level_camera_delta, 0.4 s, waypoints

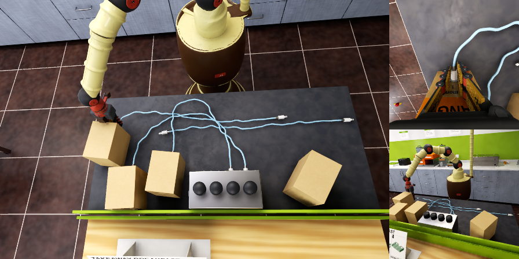R -516 1086 465, 0 100 -5, 99 -1 -10, 17. Base. Camera 1148, -10 93 36, 99 11 0

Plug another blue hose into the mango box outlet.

R500497507500500500483
